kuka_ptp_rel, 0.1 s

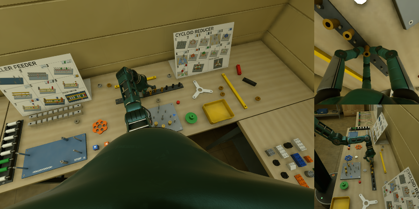R joints -14 35 58 -38 -81 -107, 592 58 39, 0 0 -100, -54 84 0, 15, tips 0 -17 153, 15 8 153, -12 7 153. Torso joints 716. Base. Camera 95 -5 792, 48 -4 -88, -8 -100 0

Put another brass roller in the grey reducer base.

PTP_REL {A1 0.22, A2 -0.19, A3 3.09, A4 0.26, A5 -2.16, A6 -1.97}
GRIP(0.0)
SET_thumb({thumb_x 0.0, thumb_y 3.8, thumb_z -2.0})
SET_index({index_x -4.5, index_y -2.3, index_z -3.1})
SET_middle({middle_x 4.5, middle_y -3.3, middle_z -3.0})
